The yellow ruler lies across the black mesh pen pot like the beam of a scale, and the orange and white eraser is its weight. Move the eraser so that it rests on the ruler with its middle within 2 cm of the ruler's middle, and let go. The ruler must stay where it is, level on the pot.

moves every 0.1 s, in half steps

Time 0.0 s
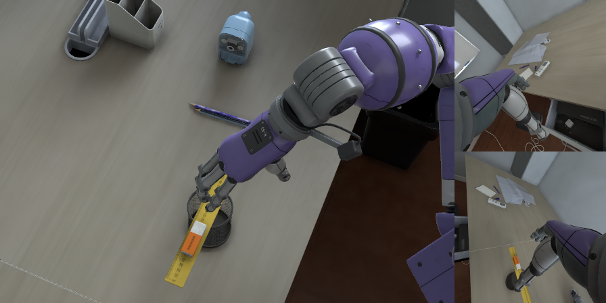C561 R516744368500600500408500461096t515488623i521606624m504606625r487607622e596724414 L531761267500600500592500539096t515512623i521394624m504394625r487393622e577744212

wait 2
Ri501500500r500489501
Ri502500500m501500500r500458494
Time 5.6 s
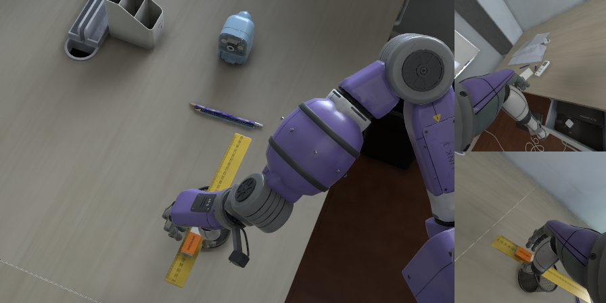C561 R496797371500600500407500538033t515523624i523571625m506571625r490540566e574716403 L531761267500600500592500539096t515512623i521394624m504394625r487393622e577744212

R501504498
R503506500
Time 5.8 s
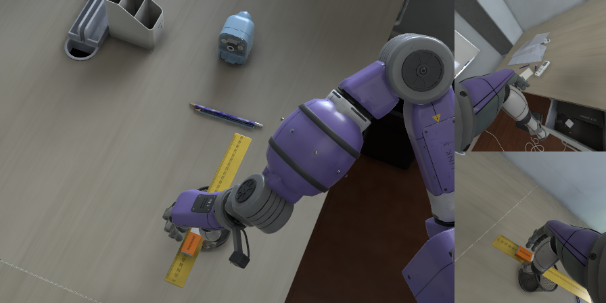C561 R496798371500600500407500538033t515523624i523571625m506571625r490540566e574716403 L531761267500600500592500539096t515512623i521394624m504394625r487393622e577744212

R504504501
R503502500
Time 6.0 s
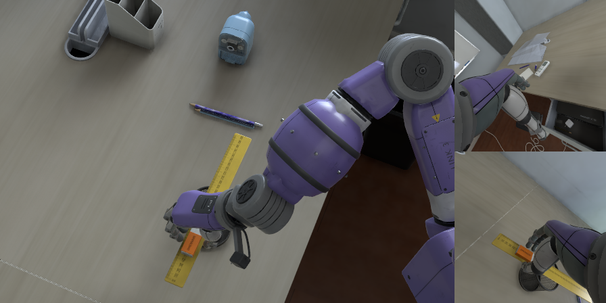C561 R497798371500600500407500538033t515523624i523571625m506571625r490540566e574716403 L531761267500600500592500539096t515512623i521394624m504394625r487393622e577744212

hold
hold
Rt500504500i500495500m500496500
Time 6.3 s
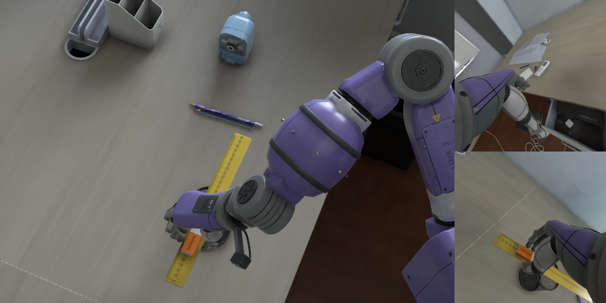C561 R497798371500600500407500538033t515523624i523571625m506571625r490540566e574716403 L531761267500600500592500539096t515512623i521394624m504394625r487393622e577744212

hold
Rt500504500i500495500m500496500
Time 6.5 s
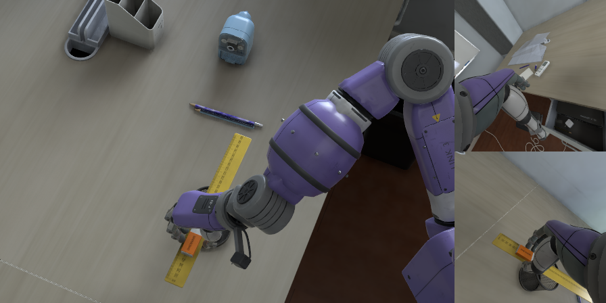C561 R497798371500600500407500538027t515526624i523567625m506568625r490540566e574716403 L531761267500600500592500539096t515512623i521394624m504394625r487393622e577744212

Rt500503500i500495500m500496500
Rt500503500i500495500m500496500
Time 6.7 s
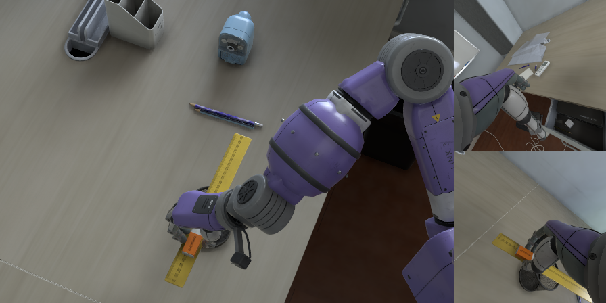C561 R497798371500600500407500538023t515527624i523565625m506566625r490540566e574716403 L531761267500600500592500539096t515512623i521394624m504394625r487393622e577744212

Rt500503500i500495500m500496500
Rt500504500m500496500
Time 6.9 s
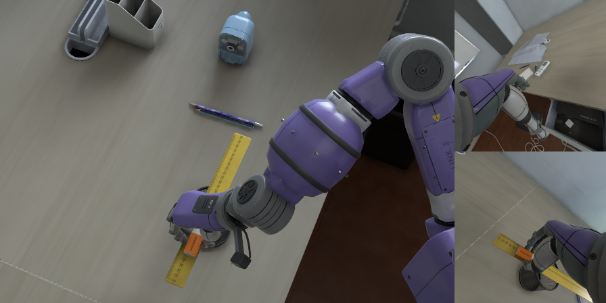C561 R497798371500600500407500538020t515528624i524563626m506564625r490540566e574716403 L531761267500600500592500539096t515512623i521394624m504394625r487393622e577744212

Rt500499500i500500499m500496500
Rt500504499i500497499m500499500r500500499
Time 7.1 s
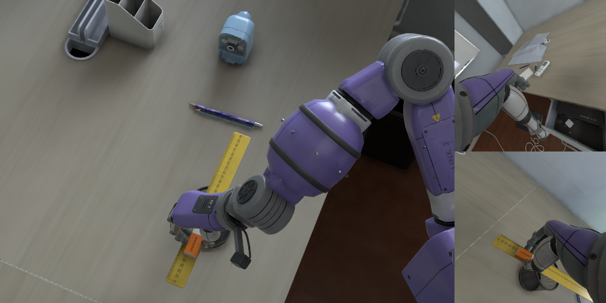C561 R497798371500600500407500538020t515528625i524562626m506563625r490540566e574716403 L531761267500600500592500539096t515512623i521394624m504394625r487393622e577744212

Rt501508498i499496499m500499499r500500497
hold
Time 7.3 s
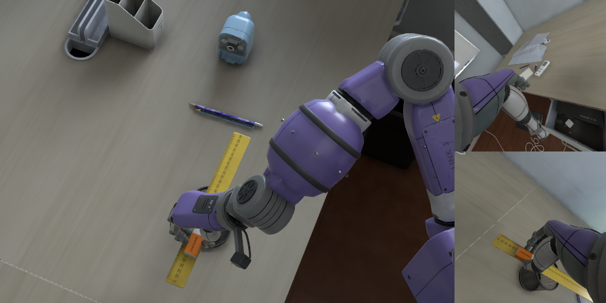C561 R497798371500600500407500538019t515528624i524562625m506563625r490540566e574716403 L531761267500600500592500539096t515512623i521394624m504394625r487393622e577744212

Rt501508498i499495499m500498499r500500497
Rm500497499r500500497
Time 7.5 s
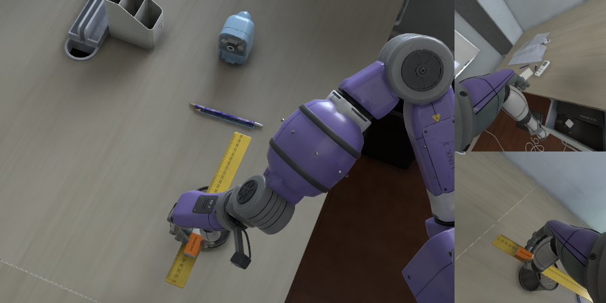C561 R497798371500600500407500538018t515529624i523562626m506563625r490540563e574716403 L531761267500600500592500539096t515512623i521394624m504394625r487393622e577744212

hold
Rr500500497
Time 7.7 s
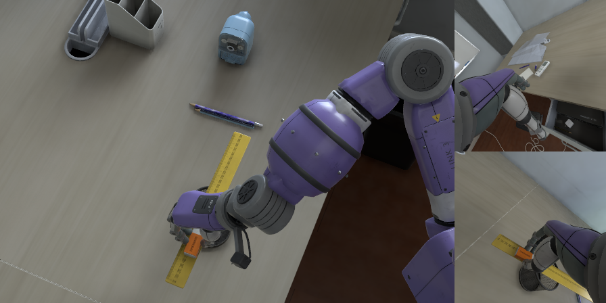C561 R497798371500600500407500538018t515529624i524562626m506563625r490540561e574716403 L531761267500600500592500539096t515512623i521394624m504394625r487393622e577744212

hold
Rr500501497
R500498500
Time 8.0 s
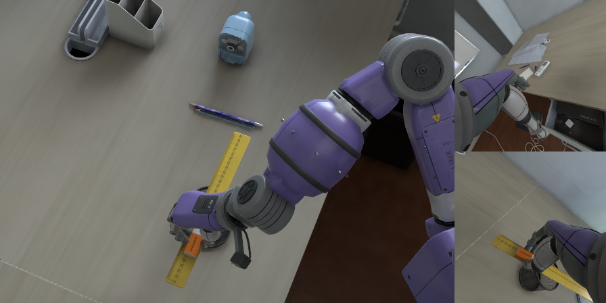C561 R497798371500600500407500538018t515529624i524562626m506563625r490540560e574716403 L531761267500600500592500539096t515512623i521394624m504394625r487393622e577744212

R500494500
Rr500501499
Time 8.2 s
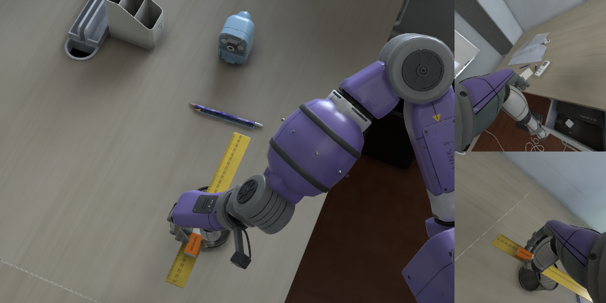C561 R497798371500600500407500538018t515529624i524562626m506563625r490541558e574716403 L531761267500600500592500539096t515512623i521394624m504394625r487393622e577744212

R499494502
R499494502
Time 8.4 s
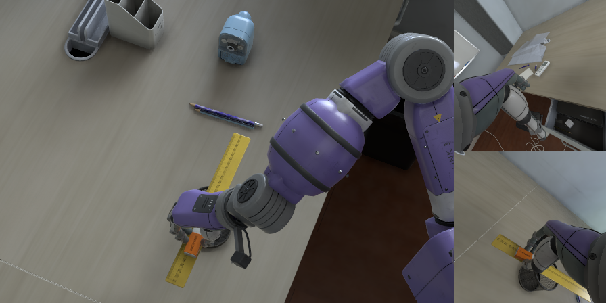C561 R497797371500600500407500538018t515529624i524562626m506563625r490542557e574716403 L531761267500600500592500539096t515512623i521394624m504394625r487393622e577744212

R500492500
R500492500
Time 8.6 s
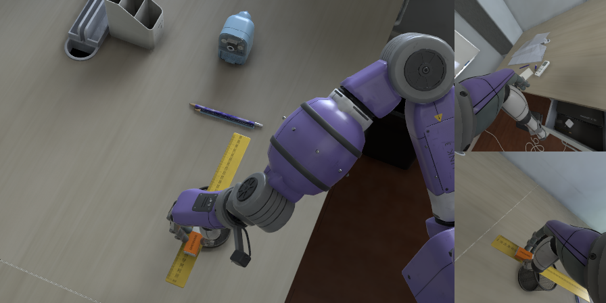C561 R497797371500600500407500538018t515529624i524562626m506563625r490542557e574715403 L531761267500600500592500539096t515512623i521394624m504394625r487393622e577744212

R500492500
R500494500
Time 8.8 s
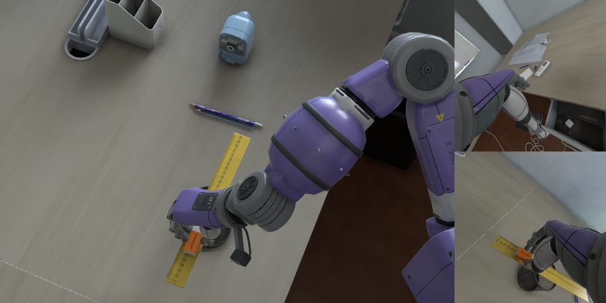C561 R497796371500600500407500538018t515529624i524562626m506563625r490542557e575715403 L531761267500600500592500539096t515512623i521394624m504394625r487393622e577744212

hold
hold
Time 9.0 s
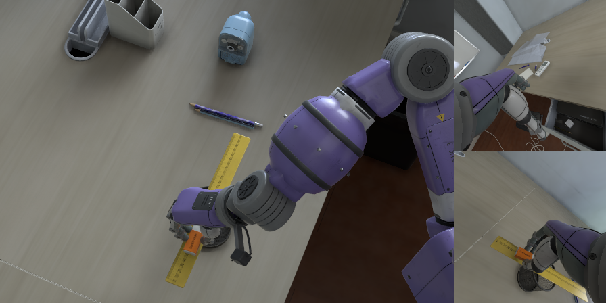C561 R497795371500600500407500538018t515529624i524562626m506563625r490542557e575715403 L531761267500600500592500539096t515512623i521394624m504394625r487393622e577744212

hold
R501496506
R504494511
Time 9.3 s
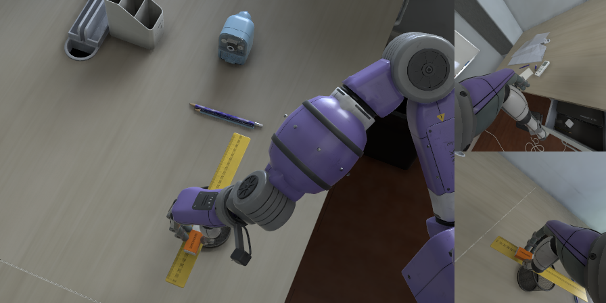C561 R497795371500600500407500538018t515529624i524562626m506563625r490542557e575715403 L531761267500600500592500539096t515512623i521394624m504394625r487393622e577744212

R507494516
R510496519
